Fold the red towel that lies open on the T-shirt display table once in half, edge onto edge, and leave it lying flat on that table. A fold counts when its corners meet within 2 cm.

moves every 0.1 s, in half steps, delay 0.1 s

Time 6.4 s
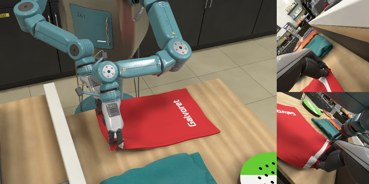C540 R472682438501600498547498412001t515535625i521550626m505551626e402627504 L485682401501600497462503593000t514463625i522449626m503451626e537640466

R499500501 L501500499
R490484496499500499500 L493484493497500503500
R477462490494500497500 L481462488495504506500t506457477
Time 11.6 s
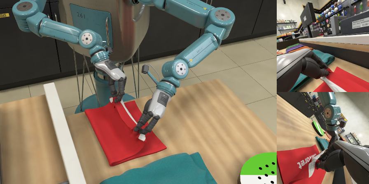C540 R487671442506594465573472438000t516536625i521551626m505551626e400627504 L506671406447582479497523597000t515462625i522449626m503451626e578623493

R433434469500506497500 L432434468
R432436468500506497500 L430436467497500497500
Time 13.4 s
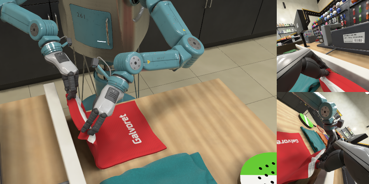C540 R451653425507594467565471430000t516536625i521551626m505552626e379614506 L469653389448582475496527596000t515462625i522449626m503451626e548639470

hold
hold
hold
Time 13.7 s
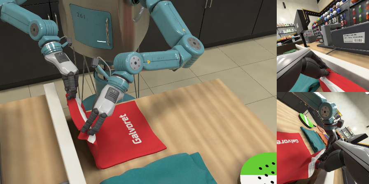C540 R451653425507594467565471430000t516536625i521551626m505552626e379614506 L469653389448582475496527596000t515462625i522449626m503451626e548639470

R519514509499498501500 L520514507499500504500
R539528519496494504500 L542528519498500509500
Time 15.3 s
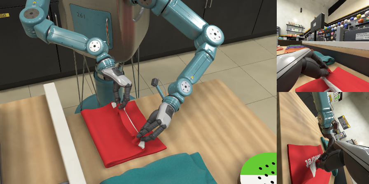C540 R491681444499590456581475447000t516536625i521551626m505551626e406634506 L509681408427558465485536592000t515462625i522449626m503451626e576647507

R516512509 L516512506500500503500
hold
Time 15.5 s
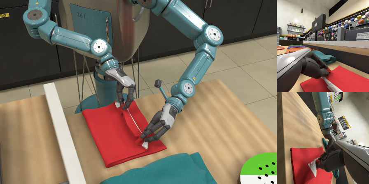C540 R494683445499590456581475447000t516536625i521551626m505551626e408635506 L512684409426558464484536592000t515462625i522449626m503451626e576649510

L500500500500500500500
L500500500
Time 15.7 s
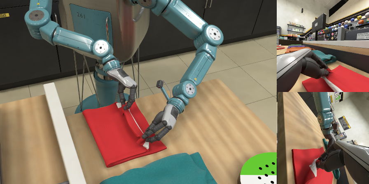C540 R495684446499589455581475448000t517536625i521551626m505551626e409636506 L513684409426557465484536592000t515462625i522449626m503451626e577649510

R500498500t504540479i496473486m500486492 Lt505459478
Rt501523492i499490496m499502499 L503498500t503477492i498510496m501497500
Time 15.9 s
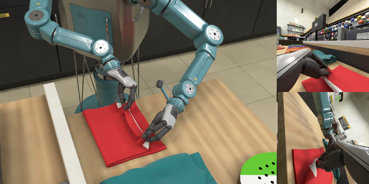C540 R495684446499589455582475448000t517536625i521551626m505551626e409636506 L513684409426557465484536592000t515462625i522449626m503451626e577649510

R501496501t498483503i500527504m498532503 L503496500t500518503i500474504m499466504
R504494501t499458500i501546501m498551500 L503496503t500547499i500454501m499448501
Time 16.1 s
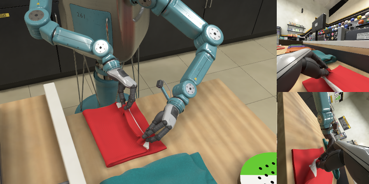C540 R495683445499590455581475448002t517537625i522553626m505554627e409635506 L513684409426557465484536592000t515461625i522447626m503448626e577649510

R504494501t499447496i500552496m500545499 L503496503t501555496i499448496m501454498
R501494501t500464495i499533495m501524497 L501494501t501537495i499467495m502476497
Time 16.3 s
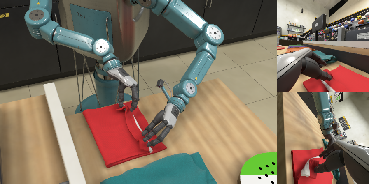C540 R495683446499590455582475448059t515512628i523583629m504589629e409635506 L513683410426557465484536592058t515488628i522418629m502412629e577648511

R503492503t500485496m500510497 L501492501t500514496m502488497
R506482503 L504484501
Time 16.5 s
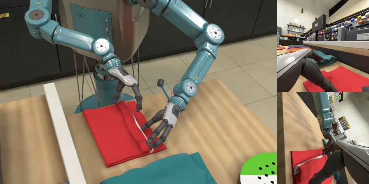C540 R495682446499590455582475448096t515491624i522601626m504602627e409635506 L514683410426557464484536592095t515510624i521400626m504399627e577648511

R507466504m500503499 L507472504m500496499
R505450510 L510454507
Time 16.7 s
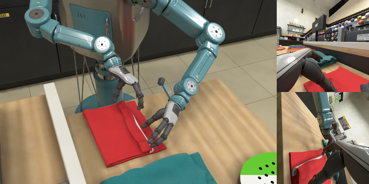C540 R496680446499589455582475448096t515488623i522606624m504606625e409634506 L514681410426557464484536592096t515512623i521395624m504394626e578647511

R499436516 L509442511
R487430523 L504434517
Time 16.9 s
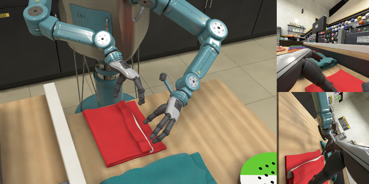C540 R497674448499589455582475448096t515488623i522606624m504606625e409631505 L515675411426557464484536592096t515512623i521395624m504394625e580643511

R473428533e459470492 L498430523
R464428540e450456493 L496424529
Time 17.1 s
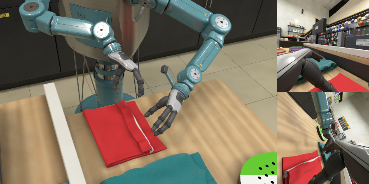C540 R495666450499589455582475448096t515488623i522606624m504606625e406627504 L516668413426557464484536592096t515512623i521395624m504394625e583638513

R458428543e447438493 L492422533
R458428543e449436497 L490422534
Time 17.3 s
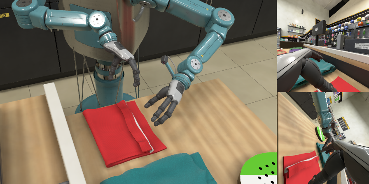C540 R491658455499589455582475448096t515488623i522606624m504606625e401623503 L515660416426557465484536592096t515512623i521395624m504394625e585632514

R460434542e452428502 L490428532
R466444534e463436505 L491440525
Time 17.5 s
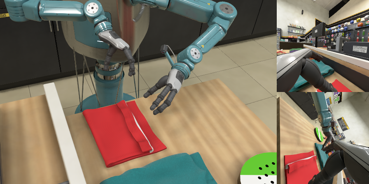C540 R486651459499589455582475448096t515488623i522606624m504606625e396616503 L514652420426557465484536592096t515512623i521395624m504394625e587627517

R476460524 L497456519500500500500
R488480513 L499478510
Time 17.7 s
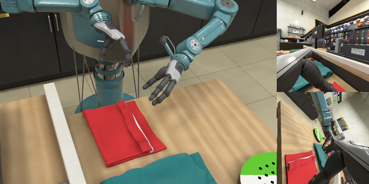C540 R483645463499589455582475448096t515488623i522606624m504606625e391609503 L513646422426557465484536592096t515512623i521395624m504394625e588623519

R496492504 L500492503
R500498500500500500500
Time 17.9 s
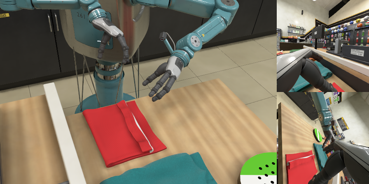C540 R482644464499589455582475448096t515488623i522606624m504606625e390607504 L513644423426557465484536592096t515512623i521395624m504394625e589622520

hold
hold
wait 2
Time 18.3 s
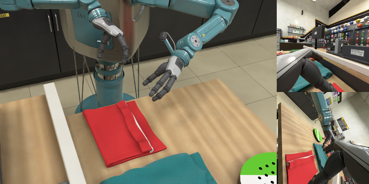C540 R482643464499589455582475448096t515488623i522606624m504606625e390607504 L513644423426557465484536592096t515512623i521395624m504394625e589622520

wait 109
R501514493501502496500t500508502i500494501m500498500 L493512493505498491500t500492502i500502501m500502500
R502528483504504490500t500514502i500488501m500492500 L485524487512494484500t500486502i500507501m500508500e493498466
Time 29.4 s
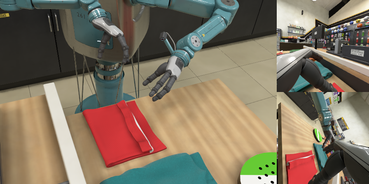C540 R482644464499589455581475448096t515488623i522606624m504606625e390607504 L513644423426558465484536592096t515512623i521395624m504394625e589622520

R503540476506506487500t500517501i500485501m500488500 L478536483517490478500t500483502i500512501m500512500e489498452
R503546473508508485500t500512500i500488500m500488500 L475540483518490474500t500487500i500510500m500512500e486488441
